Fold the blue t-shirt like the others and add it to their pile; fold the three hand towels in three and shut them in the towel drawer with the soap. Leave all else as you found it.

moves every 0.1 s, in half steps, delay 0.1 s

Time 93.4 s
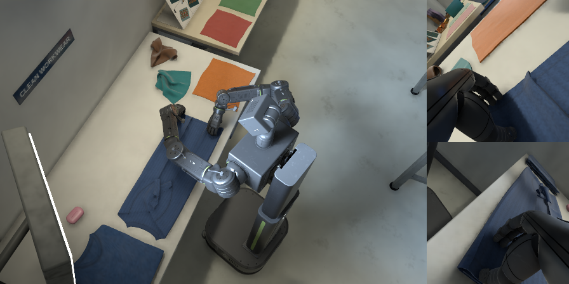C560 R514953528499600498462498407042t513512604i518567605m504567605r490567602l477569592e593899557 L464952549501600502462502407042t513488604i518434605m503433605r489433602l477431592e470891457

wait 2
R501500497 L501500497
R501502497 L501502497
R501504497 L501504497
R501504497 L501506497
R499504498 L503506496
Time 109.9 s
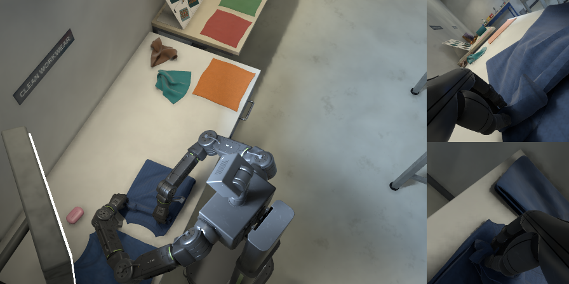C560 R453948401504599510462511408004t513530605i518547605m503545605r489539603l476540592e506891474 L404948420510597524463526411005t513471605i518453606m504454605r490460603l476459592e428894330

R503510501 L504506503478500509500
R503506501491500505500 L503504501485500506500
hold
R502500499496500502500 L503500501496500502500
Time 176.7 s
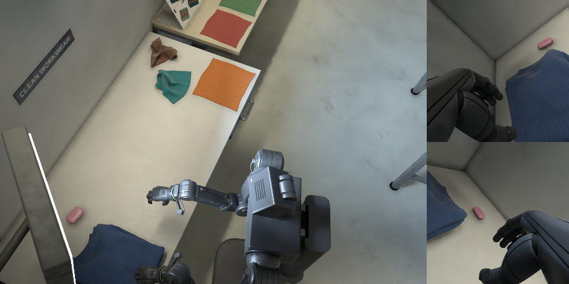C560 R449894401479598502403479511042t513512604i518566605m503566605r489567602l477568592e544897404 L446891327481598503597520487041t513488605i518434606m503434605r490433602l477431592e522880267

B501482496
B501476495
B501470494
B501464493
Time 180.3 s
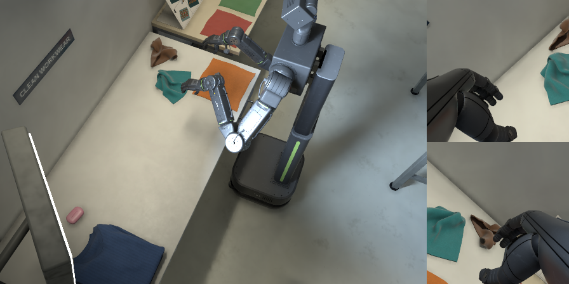C560 R502894619480598508409479536042t513512604i518566605m503566605r489567602l477568592e593897596 L479891548482598508590520462041t513488605i518434606m503434605r490433602l477431592e536880470

hold
hold
hold
hold
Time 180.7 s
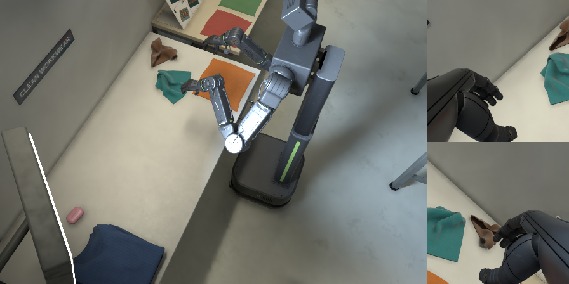C560 R502894618480598508409479536042t513512604i518566605m503566605r489567602l477568592e593897596 L479891547482598508590520462041t513488605i518434606m503434605r490433602l477431592e536880470

hold
hold
hold
R502504502 L502504502
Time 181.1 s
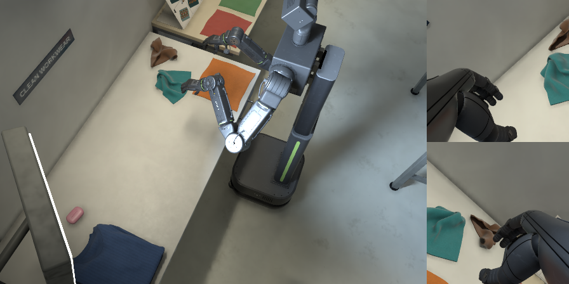C560 R502894618480598508409479536042t513512604i518566605m503566605r489567602l477568592e593897596 L479891548482598508590520462041t513488605i518434606m503434605r490433602l477431592e536880470

R502518502e498518500 L502516502e498518502
R502534502e498536500 L502534502e498536500
R502552502e500552500 L502552502e500552500
R502564500e504558499 L502564500e504558499
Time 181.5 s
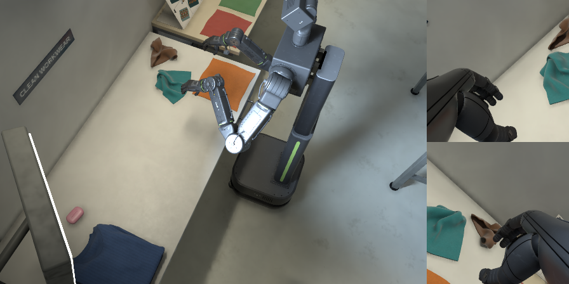C560 R502896618480598508409479536042t513512604i518566605m503566605r489567602l477568592e594899596 L479893548482598508590520462041t513488605i518434606m503434605r490433602l477431592e536882470

R502566500e504558499 L502564500e504560499
R504564501e504558501 L504562499e504560499
R504558501e500558502 L504558501e500558500
R502558502e500558500 L504558501e500558502
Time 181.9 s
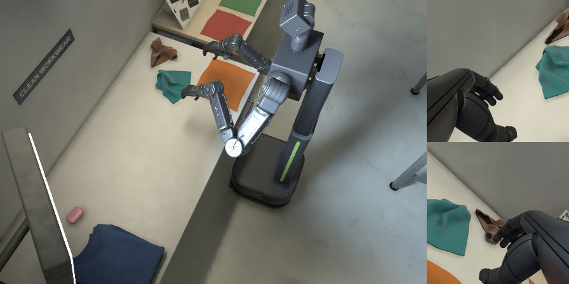C560 R502907618480598508409479536042t513512604i518566605m503566605r489567602l477568592e594909596 L479903547482598508590520462041t513488605i518434606m503434605r490433602l477431592e537891470

R502554502e498556500 L502556502e498558502
R502554500e496556501 L502554502e498556502
R502554500e498556500 L502554502e498556502
R502552500e498556500 L502552502e498556500
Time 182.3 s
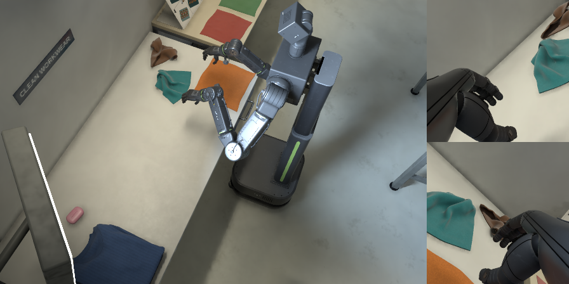C560 R502916618480598508409479536042t513512604i518566605m503566605r489567602l477568592e594918596 L479912548482598508590520462041t513488605i518434606m503434605r490433602l477431592e537900470

R502544502e492554501 L502544500e494554503
R502530502e490542502 L502530500e492542503
hold
hold
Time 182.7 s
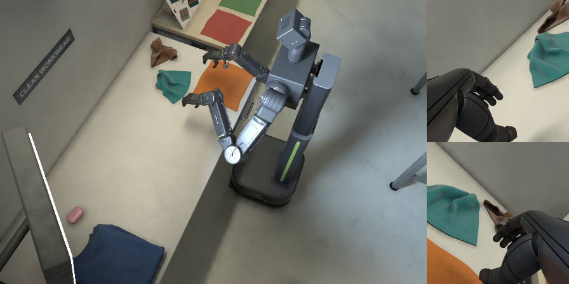C560 R502923618480598508409479536042t513512604i518566605m503566605r489567602l477568592e594926596 L479920548482598508590520462041t513488605i518434606m503434605r490433602l477431592e536909470

hold
hold
E497499
E482495
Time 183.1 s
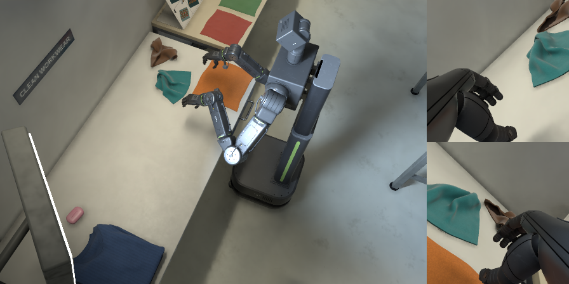C560 R502924618480598508409479536042t513512604i518566605m503566605r489567602l477568592e593927597 L479921548482598508590520462041t513488605i518434606m503434605r490433602l477431592e536910470

E462491
E451488
E460490
hold
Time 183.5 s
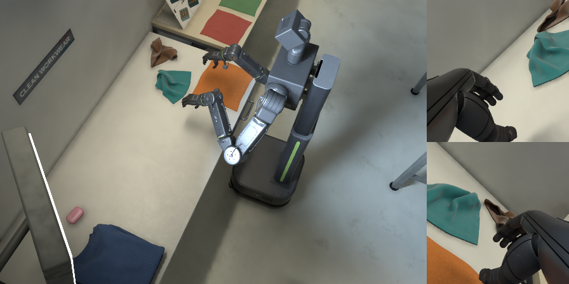C560 R502924618480598508409479536042t513512604i518566605m503566605r489567602l477568592e593927597 L479921548482598508590520462041t513488605i518434606m503434605r490433602l477431592e536910470

L503498501
hold
hold
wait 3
B495495500
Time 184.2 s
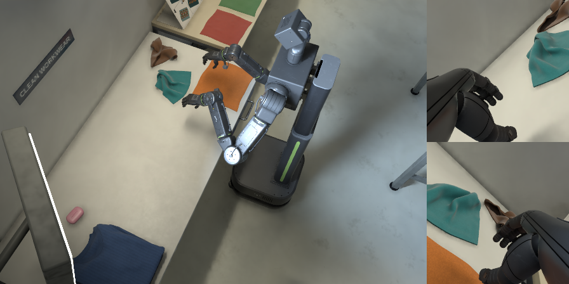C560 R502924618480598508409479536042t513512604i518566605m503566605r489567602l477568592e593927597 L479921548482598508590520462041t513488605i518434606m503434605r490433602l477431592e536910470

B486486499
B475475497
B466467496
B462462496
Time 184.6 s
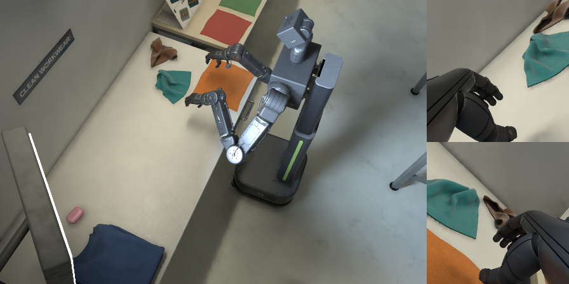C560 R508924621481598508409479537042t513512604i518566605m503566605r489567602l477568592e601927600 L485921551483598508590519462041t513488605i518434606m503434605r490433602l477431592e543910474

B464463497
B469469497
B478478498
B489489499
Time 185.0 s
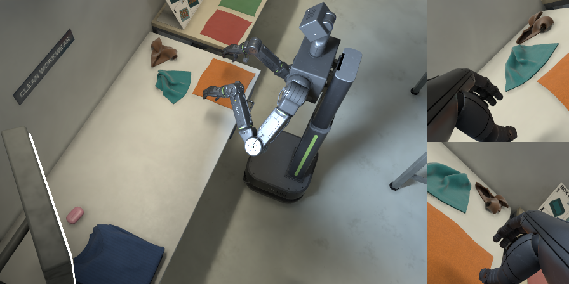C560 R531924632480598508410478538042t513512604i518566605m503566605r489567602l477568592e621927608 L507920562482598508590520461041t513488605i518434606m503434605r490433602l477431592e562910483

hold
hold
hold
hold
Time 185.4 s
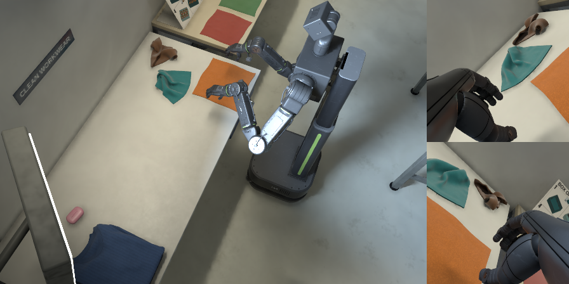C560 R533924633480598508410479538042t513512604i518566605m503566605r489567602l477568592e625927610 L510921563482598508590520460041t513488605i518434606m503434605r490433602l477431592e565910485

hold
R510504503t500501500r500497500l500497500 L510502504t500498500i500501500r500503500l500503500
R513510501499500498500t500507500i500497500m500499500 L515510505499500498500t500492499i500504499m500502499
R527520498498500496500t500503500i500498500m500498500r500498500l500499500 L527524508498500496500t500498500i500503500m500502500r500502500l500500499e501498493
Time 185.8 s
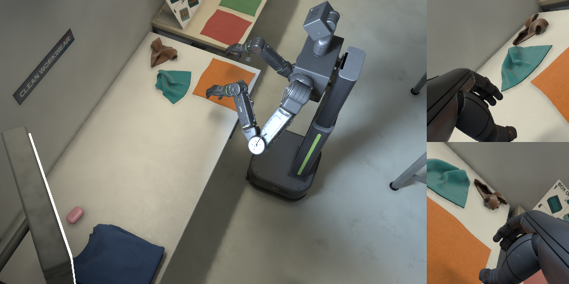C560 R534924633480598508410478538042t513512604i518566605m503566605r489566602l477568592e625927610 L510921563482598508590520460041t513487605i518434606m503434605r490434602l477432592e565910484

R543528493498500494500t500505500i500497500l500499500e542508502 L543534510498498494500t500494500i500503500m500502500l500501500e497488486
R557538492497500493500t500499500i500499500m500498500e558512511 L559546517497498493500t500502500i500500501l500501500e482472477
R567546490496500491500e571512525 L569554521497498493500i500499500m500501500e462454475
R575552487495500489500e582510536 L573560524496498491500i500499500e437432478
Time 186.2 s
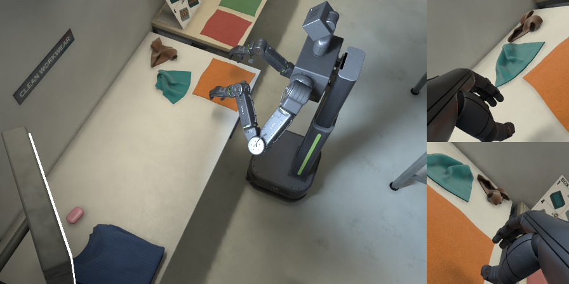C560 R538927632482598507410481538035t513517604i518564605m503565605r489564602l477566592e631929610 L514925564484598507590518461033t513482604i518437605m503436605r490436602l477433592e565909483

R578554485495500489500e588506531 L575562523496500491500e412410491
R575552489494498490500 L572558522496500491500e388386511
R570546491494498492500 L566552518496498491500e372366540
R563544496494500492500 L562548513496498491500e368354574
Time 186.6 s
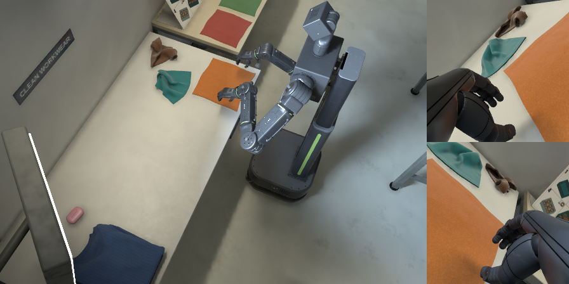C560 R550936630488599505409487538036t513516604i518563605m503564605r489564602l477565592e644930614 L527935569488599506591513461036t513485604i518436606m503436605r490436602l477434592e553897481

R560542495497500493500 L558546509495496489500e377350605
R553538493497500493500 L550542501494496492500e400366619
R543528493498500494500e545494510 L535532496493496494500e431398606
R531518496e528496516 L523520493e459432580
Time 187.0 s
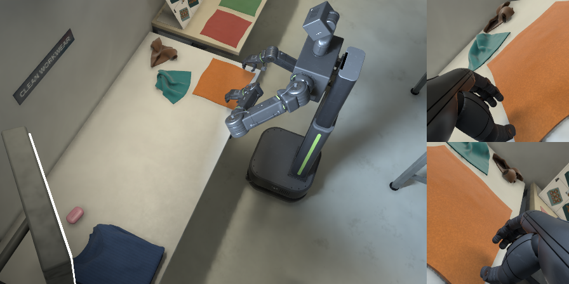C560 R560943629492600503408491538036t513515604i518563605m503564605r489564602l477565592e655929614 L538943572493600505592508461036t513485604i518436606m503436605r490436602l477434592e534876495

R519508499498500496500e516496517 L511510495
hold
hold
R502500499
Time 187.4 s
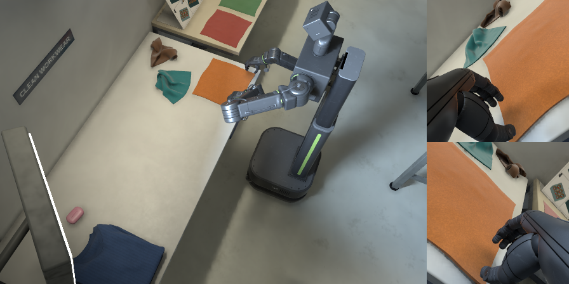C560 R564946628494600502408494538036t513515604i518563605m503564605r489564602l477565592e659928616 L540946571494600503592506462036t513485604i518436606m503436605r490436602l477434592e529868504

hold
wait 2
R502504499e501500508 L503502501
R502510499e503500518 L503508501
R500520500e506500526 L501518502
